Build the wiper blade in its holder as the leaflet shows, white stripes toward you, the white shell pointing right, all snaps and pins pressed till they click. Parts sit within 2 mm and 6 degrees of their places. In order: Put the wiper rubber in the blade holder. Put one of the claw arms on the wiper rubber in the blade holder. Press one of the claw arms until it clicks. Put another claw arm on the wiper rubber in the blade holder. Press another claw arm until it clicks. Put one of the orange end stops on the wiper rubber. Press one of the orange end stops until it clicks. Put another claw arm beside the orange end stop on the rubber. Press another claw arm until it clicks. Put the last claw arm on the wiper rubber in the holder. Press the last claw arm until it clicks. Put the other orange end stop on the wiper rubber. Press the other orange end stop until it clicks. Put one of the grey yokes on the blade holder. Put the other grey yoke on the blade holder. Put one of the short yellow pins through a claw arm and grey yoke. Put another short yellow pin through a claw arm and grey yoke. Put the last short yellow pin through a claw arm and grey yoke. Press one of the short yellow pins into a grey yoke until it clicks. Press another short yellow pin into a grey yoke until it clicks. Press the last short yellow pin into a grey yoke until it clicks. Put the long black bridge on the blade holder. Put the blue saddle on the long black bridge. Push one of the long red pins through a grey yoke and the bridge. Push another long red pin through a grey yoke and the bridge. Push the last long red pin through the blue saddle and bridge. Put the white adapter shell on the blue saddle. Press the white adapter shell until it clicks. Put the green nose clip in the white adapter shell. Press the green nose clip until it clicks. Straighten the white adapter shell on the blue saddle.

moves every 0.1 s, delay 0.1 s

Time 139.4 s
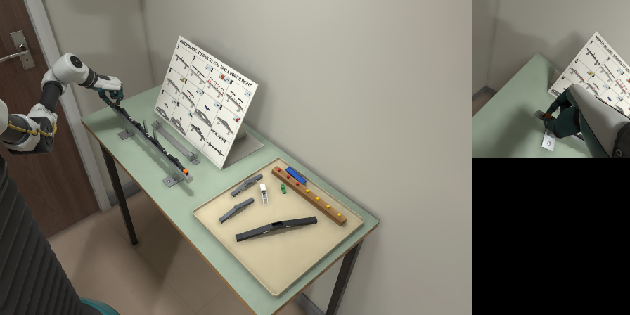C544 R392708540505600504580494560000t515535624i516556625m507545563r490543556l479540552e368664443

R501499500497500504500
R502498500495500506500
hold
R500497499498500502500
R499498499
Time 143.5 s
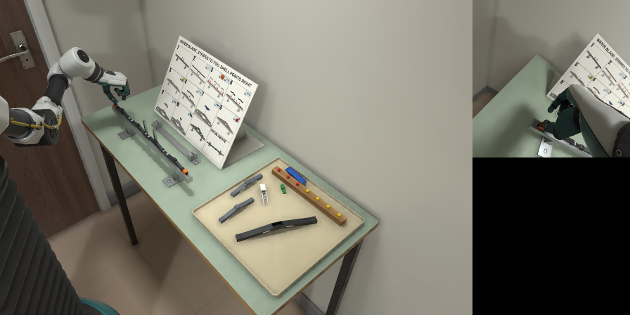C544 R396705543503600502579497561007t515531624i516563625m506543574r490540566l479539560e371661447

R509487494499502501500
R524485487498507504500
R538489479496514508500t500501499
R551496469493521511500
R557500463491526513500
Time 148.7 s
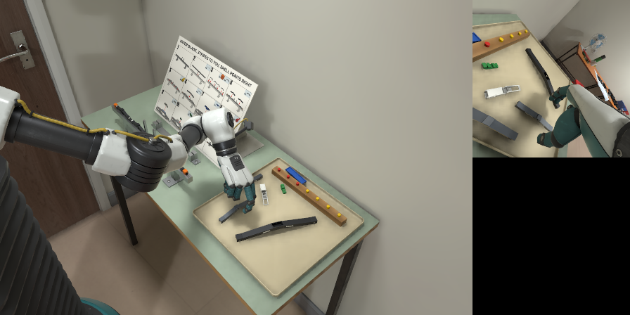C544 R500717435484598487564500424072t515505625i523591626m506593626r490540566l479539560e450641395

R498515500t500512500i500489500m501488500
R498515500500500500500t500510500i500489500m500488500
R498512500t500509500i500488500m500488500
R499507500t500502499i500497499m500498499
R499503499t502518495i499490498m500491497r500500498l500500498
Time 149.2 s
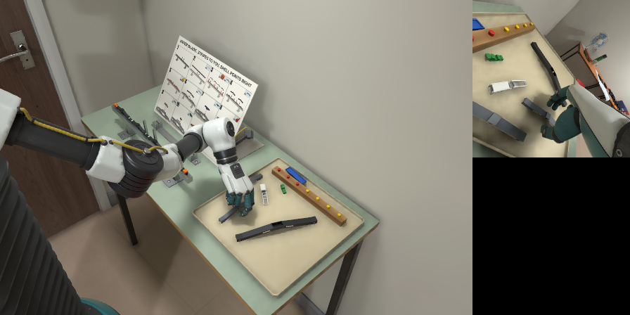C544 R500724435483598486564500424036t515522625i523573626m506573626r490540566l479539560e444650399

Rt500504499i500497499m500497499r500501500l500500499
Rt502518495i499489498m499489498r500500499l500500499
R498497500t499495502i501500501m500499502r500500501l500500501
Rt500507498i500496499m500496499r500500499l501500500
Rt499490503i501503501m500503501r500500501l500500501
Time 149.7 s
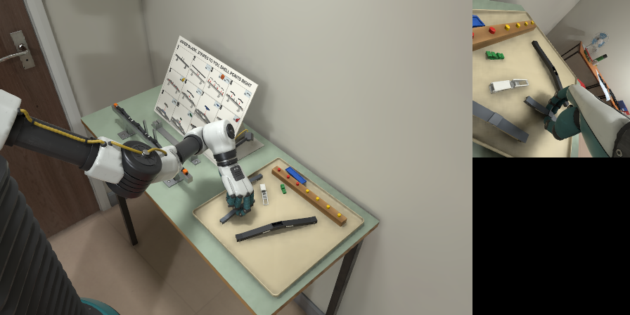C544 R500726435484598486564500424012t516537622i523563624m506564624r490540565l479539559e443651400

Rt499498502i501498501m500497501
Rt499498502i501499501
Rt500503500i500496500
Rt500505500i500495500m500495500
Rm500495500
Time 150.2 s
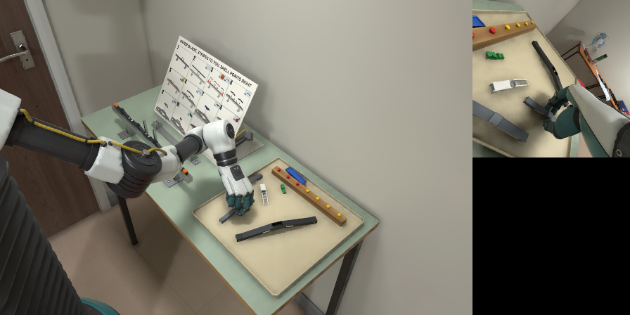C544 R500726435484598486564500424015t515533624i524562625m506562625r490540566l478539560e443651400

Rt500504500i500496500m500495500
Rt500502499i499499500m500499499
Rt501507498i499498499m500497498r500500499l501500499
Rt501512496i499496498m500495497r500500497l501500497
Rt501513496i499494498
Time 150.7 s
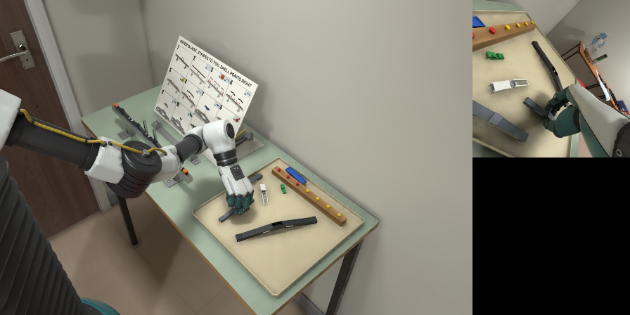C544 R500725435484598486564500424010t515535624i524559626m506559625r490540566l479539559e443651400

Rm499494497r500500497l501500497
R499497499r500500497
R499493500l501500498
R498488503501498500500m500494498r500500497l500500498
R495481510502494500500
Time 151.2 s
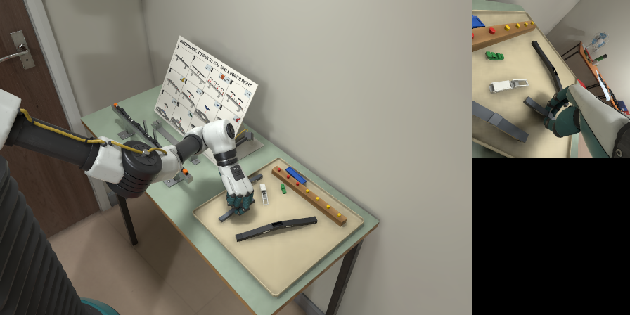C544 R500725435484598486564500424008t515536624i524559625m506558625r490540561l479539555e444651400

R491475519503488500500r500501497l500500498
R486469531504481500500
R480466541505476501500
R474464548506472501500r499501499l500501499
R469464551506471501500
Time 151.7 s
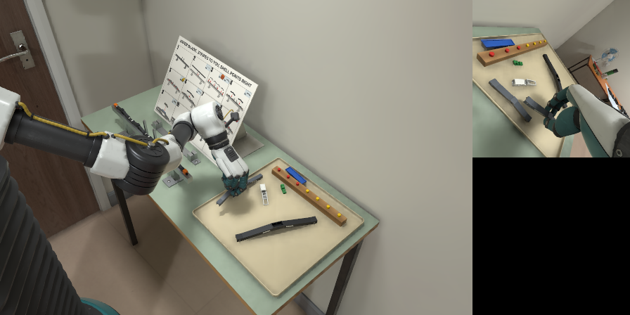C544 R495714447487598488580504441008t515536624i524559625m506558625r491541558l479539553e450642395

R466467551505472500500
R463470550504473500500r500501499l500501499
R459472550504474500500
R457474549502475500500
R455477548501476500500
